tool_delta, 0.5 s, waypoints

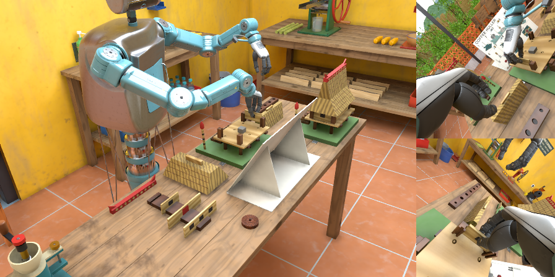R 165 744 1504, 0 100 -2, 65 1 76, 1, tips 16 39 124, 24 54 126, 7 55 125. L 219 624 1709, 0 100 0, -58 0 81, 27, tips 16 -26 124, 24 -68 126, 6 -68 125. Base. Camera 1641, -2 50 87, 100 5 0

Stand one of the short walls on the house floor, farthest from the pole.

R500500513500500500499t502514495i498491496m499494497 L500500500500500500500t500499500i500500500m500500500 B500500500
